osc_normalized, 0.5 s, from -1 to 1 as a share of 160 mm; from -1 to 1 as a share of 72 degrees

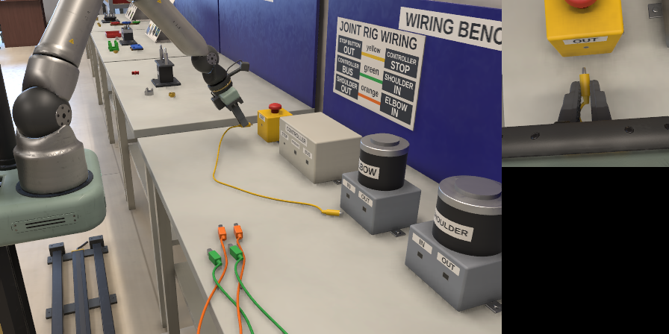R 568 232 62, 48 0 -88, 1 -100 0, 11. Base. Camera 129 -1089 524, 30 86 -40, 94 -33 -1

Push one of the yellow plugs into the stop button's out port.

[0.030, 0.001, -0.017, 0.000, 0.000, 0.000, 1.00, 0.000, 0.000, 0.000]
